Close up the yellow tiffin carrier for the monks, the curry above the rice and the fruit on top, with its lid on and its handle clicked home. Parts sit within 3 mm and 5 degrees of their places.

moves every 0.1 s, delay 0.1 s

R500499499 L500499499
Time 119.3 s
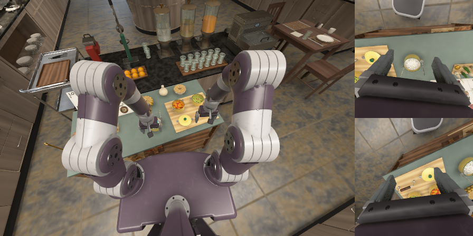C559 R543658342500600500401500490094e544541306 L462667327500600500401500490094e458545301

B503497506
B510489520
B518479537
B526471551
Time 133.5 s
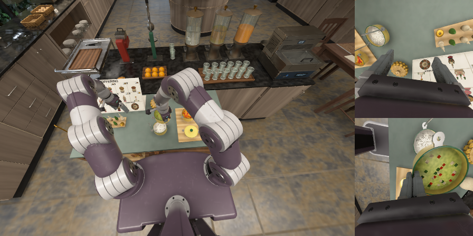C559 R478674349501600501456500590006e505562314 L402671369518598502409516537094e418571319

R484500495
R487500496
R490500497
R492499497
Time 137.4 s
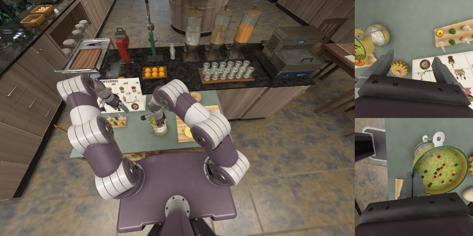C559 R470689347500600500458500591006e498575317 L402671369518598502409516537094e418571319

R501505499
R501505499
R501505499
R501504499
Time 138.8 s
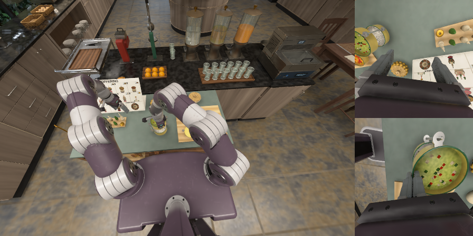C559 R470695347500600500458500591006e497579319 L402671369518598502409516537094e418571319

R501503499
R501504499
R501505499
R501507499
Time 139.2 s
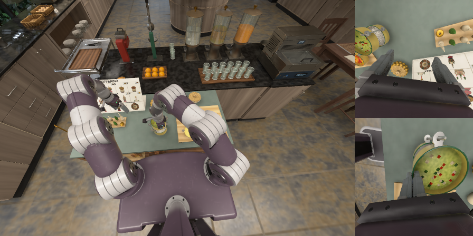C559 R470698347500600500458500591006e496581319 L402671369518598502409516537094e418571319

R501509499
R501510499500500500500
R501510499
R501510499
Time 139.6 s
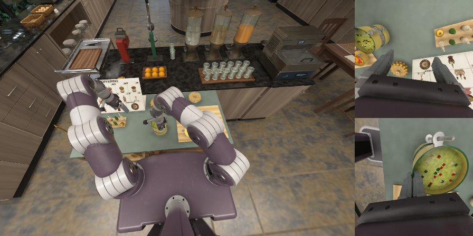C559 R470703347501600499458501591006e495586320 L402671369518598502409516537094e418571319

R501509499
R501507499
R501506499
R501505499
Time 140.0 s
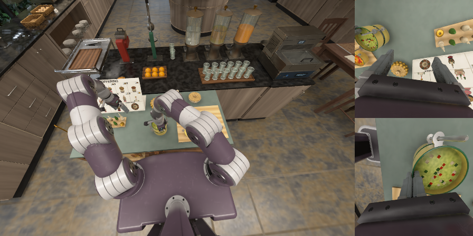C559 R470707347500600500458501591006e495590321 L402671369518598502409516537094e418571319

R501503499
R501502499
R501501499
R500500499
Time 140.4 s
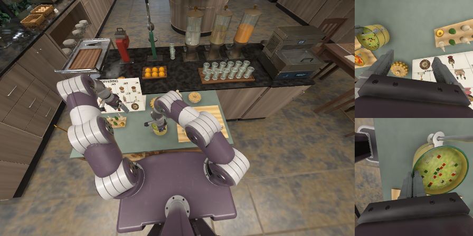C559 R470709347500600500458500591006e494592321 L403671369518598502409516537094e418571319

hold
hold
R501499499500500500514
R501499499500500500506
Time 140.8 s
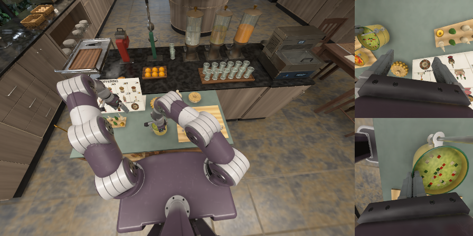C559 R470709347500600500458500591020e494592321 L402671369518598502409516537094e418571319

hold
hold
R502499499500500500510
hold
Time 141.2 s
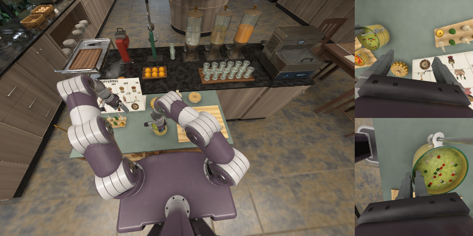C559 R470709347500600500458500591022e494592321 L402671369518598502409516537094e418571319

hold
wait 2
R501497499
R501495499
R501492499
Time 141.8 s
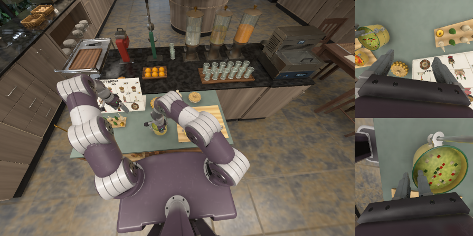C559 R470708347500600500458500591022e494591321 L402671369518598502409516537094e418571319

R501490499
R501488499
R501487499
R501487499
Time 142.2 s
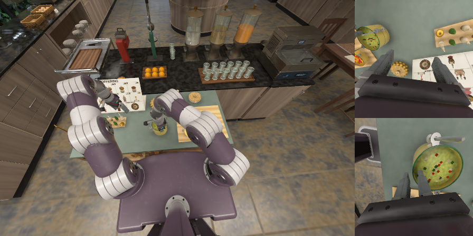C559 R470704347500600500458500591022e495587320 L402671369518598502409516537094e418571319

R501488500
R501492500
hold
hold
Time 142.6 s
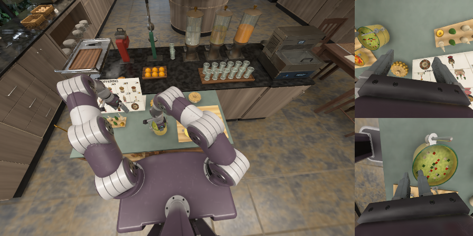C559 R470701347500600500458500591022e495584320 L402671369518598502409516537094e418571319

R502496499
R503493498
R505490498500499500500
R509487498
R514483501500499500500
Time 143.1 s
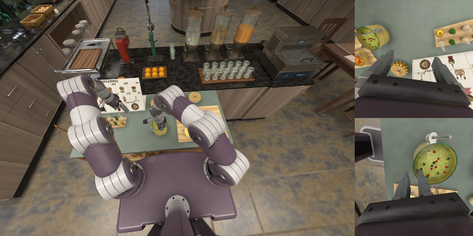C559 R471698347500600500457500590022e497580319 L402671369518598502409516537094e418571319

R520481504500498500500
R527482506500498500500
R532484509500498500500
R536487513499497500500
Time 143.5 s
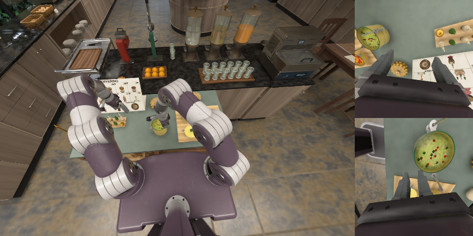C559 R480690349500600500455500589022e505572321 L402671369518598502409516537094e418571319

R539490515499497500500
R540495516500497499500
R539499518501497499500
R538502518
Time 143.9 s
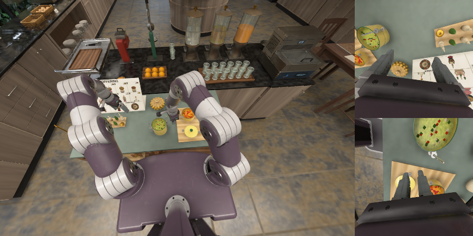C559 R496687356500600500451500587022e515570325 L402671369518598502409516537094e418571319

R538504518500498500500
R537507518500497500500
R536510519500497499500
R534513520501497499500
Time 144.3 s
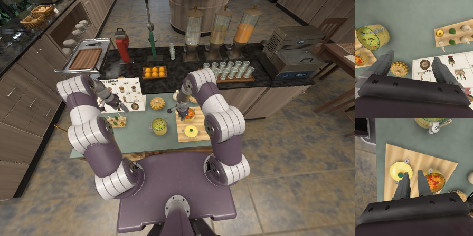C559 R512689365499600499448500585022e525573332 L402671369518598502409516537094e418571319

R533516521501497500500
R531518520501497500500
R528520519
R523520516501498499500
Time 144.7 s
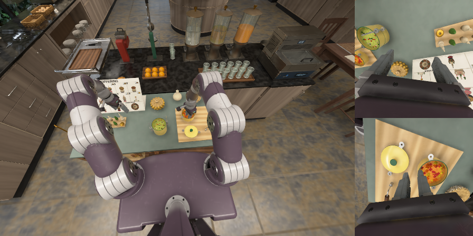C559 R527698375499600499444500583022e533582338 L402671369518598502409516537094e418571319

R517519514501498499500
R512516511500498500500
R508512507
R505508505
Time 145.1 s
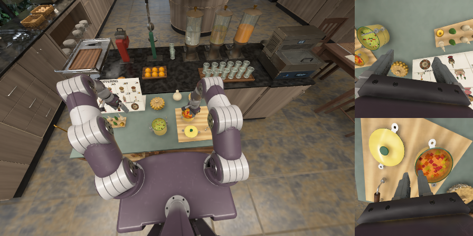C559 R532705379499600499442501581022e537590341 L402671369518598502409516537094e418571319

R503505502
R502502500501499500500
hold
hold
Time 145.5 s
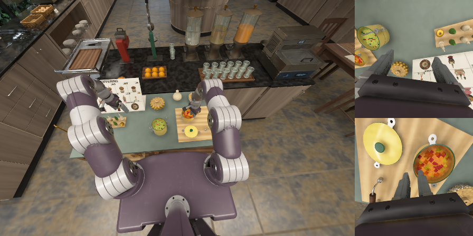C559 R533707381499600499441500581022e537592341 L402671369518598502409516537094e418571319

hold
R500500500
R500500500500500500495
R501501499
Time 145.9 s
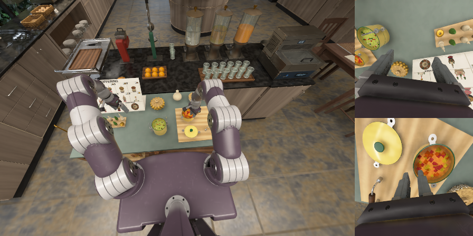C559 R533707381499600499441500581017e537592341 L402671369518598502409516537094e418571319

R501502499
R501505499
R500508499501501500500
R501512499
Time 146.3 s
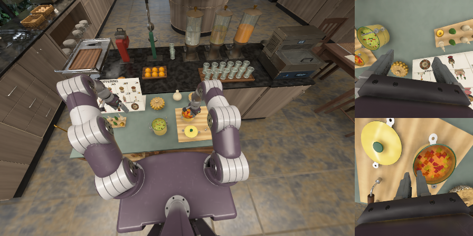C559 R533710381499600500442500581017e537594342 L402671369518598502409516537094e418571319

R501515500
R501516500500500499500
R500515500
R500512499
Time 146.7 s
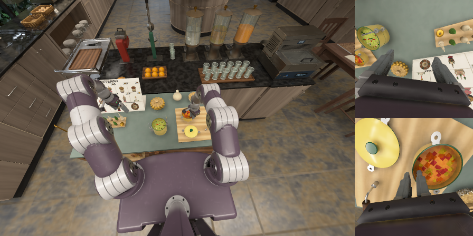C559 R533717381501600500442501581017e537601343 L402671369518598502409516537094e418571319

R501509499
R501506500
R501503500
R500501499
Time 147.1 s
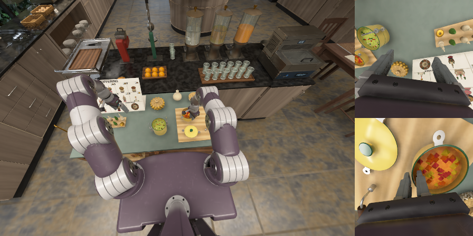C559 R533720382500600500442500581017e537604343 L402671369518598502409516537094e418571319

hold
R500501499500500500493
hold
hold
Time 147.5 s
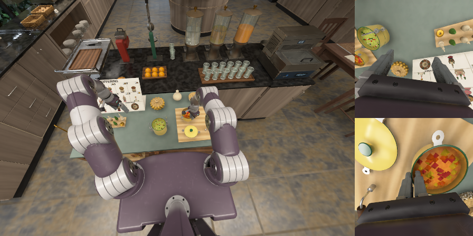C559 R533720382500600500442500581009e537604343 L402671369518598502409516537094e418571319

R501501498
R501501498500500500491
hold
hold
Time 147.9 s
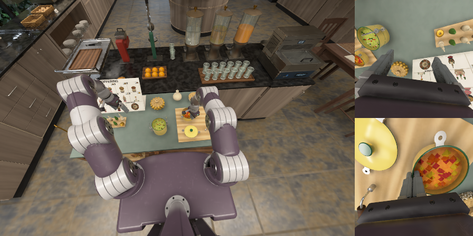C559 R533720382500600500442500581006e537604343 L402671369518598502409516537094e418571319

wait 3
R500500498
R500499498
R500496499
R501492499
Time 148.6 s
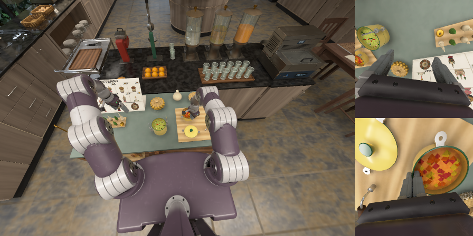C559 R533719381501600499442501581006e537604343 L402671369518598502409516537094e418571319

R500487499
R500484499
R500481498
R500479498
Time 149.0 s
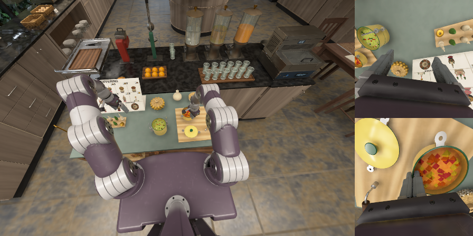C559 R533713381501600500442501581006e537598342 L402671369518598502409516537094e418571319

R499477499
R498475499
R498473498
R497471497
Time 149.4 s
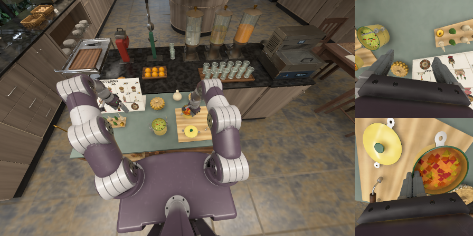C559 R532702380501600500442500581006e536589340 L402671369518598502409516537094e418571319

R495469496
R492468495500502501500
R489467493
R486468490501502500500
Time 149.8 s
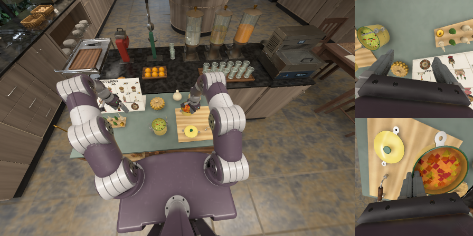C559 R528690378500600500443500582006e535577336 L402671369518598502409516537094e418571319

R483470488501502500500
R479473486500502501500
R475476485500503501500
R472480485
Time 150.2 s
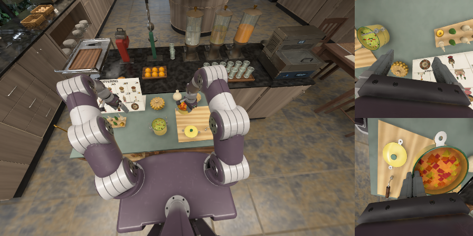C559 R519679373500600501446500584006e530567330 L402671369518598502409516537094e418571319

R471484484500502500500
R471487483500502500500
R470490482500502501500
R469492481500502501500
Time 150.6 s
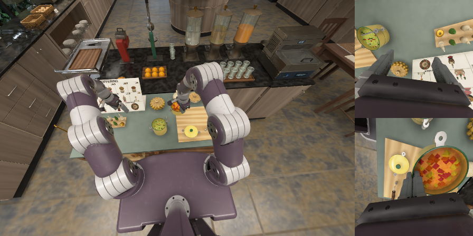C559 R507674366501600500448500586006e522562324 L402671369518598502409516537094e418571319

R468494482500502501500
R468497482500502501500
R468498482501502501500
R469499483501502501500
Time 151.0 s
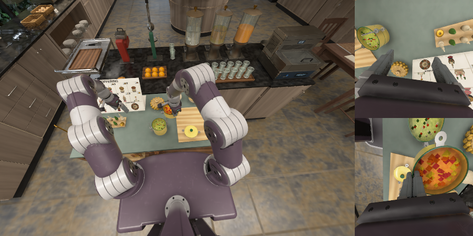C559 R491673358501600500452500587006e514561320 L402671369518598502409516537094e418571319

R472500485500502501500
R475502486500502501500
R478503487
R481502488501501501500
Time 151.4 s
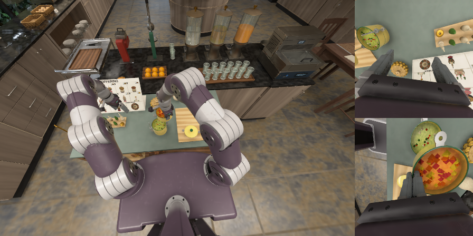C559 R480674352501600500454501589006e508563317 L402671369518598502409516537094e418571319

R483501490
R485502491
R487501492
R489500493
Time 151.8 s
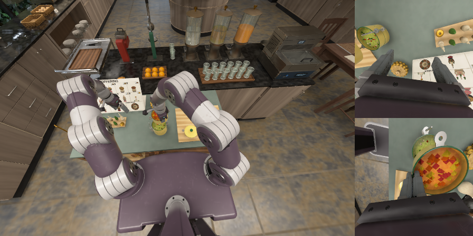C559 R473675349501600500454500589006e503565315 L402671369518598502409516537094e418571319

R492499495
R494499496
R496499497
R498499498501500501500
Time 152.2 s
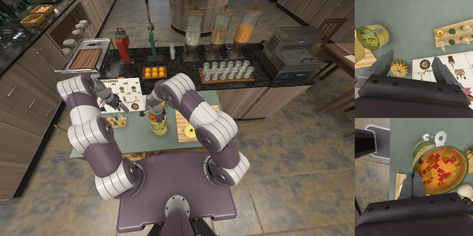C559 R470676347501600500454500589006e501566314 L402671369518598502409516537094e418571319

R500498499
hold
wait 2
R501499499
R501500499
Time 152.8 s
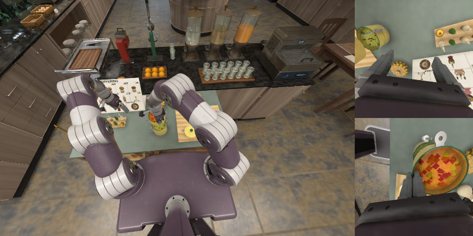C559 R470676347500600500454500589006e501566314 L402671369518598502409516537094e418571319

R501502499
R502504499
R502506500
R501508500
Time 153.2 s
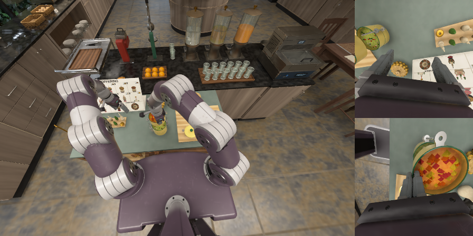C559 R470679348500600500454500589006e501567315 L402671369518598502409516537094e418571319

R501510499
R501511499501499501500
R501510499
R501508499
